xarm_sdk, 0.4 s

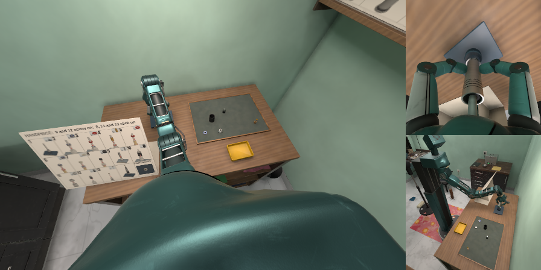R 668 25 903, 0 0 -100, -96 -28 0, 25, tips 0 -21 137, 18 10 137, -18 10 137. Base. Camera 98 -24 1494, 48 -19 -86, -36 -93 0
arm.set_servo_cartesian([668.3, 25.0, 903.5, -179.7, 0.2, -74.0])
arm.set_gripper_position(145)
arm.move_thumb(0.0, -21.5, 136.7)
arm.move_index(17.8, 10.3, 136.8)
arm.move_middle(-17.8, 10.3, 136.7)
base.move(0.0, 0.0, 0.0)

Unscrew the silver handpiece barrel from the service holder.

arm.set_servo_cartesian([666.9, 23.7, 902.1, -180.1, -0.1, -36.0])
arm.set_gripper_position(43)
arm.move_thumb(0.0, -10.2, 129.8)
arm.move_index(4.3, 2.0, 126.8)
arm.move_middle(-3.5, 1.5, 126.6)
base.move(0.0, 0.1, 0.0)
